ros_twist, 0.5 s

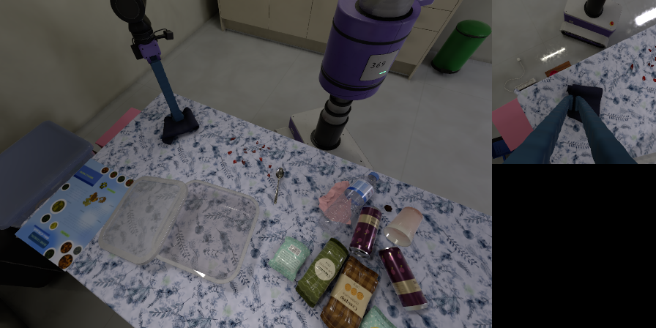R 40 -843 34, 5 0 -100, 98 20 5, 3. Camera 794 -712 720, -52 10 -85, 27 96 -5

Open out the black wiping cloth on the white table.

twist: {linear: {x: -0.028, y: -0.012, z: 0.151}, angular: {x: -0.01, y: 0.10, z: 0.00}}
gripper: {position: 0.006}
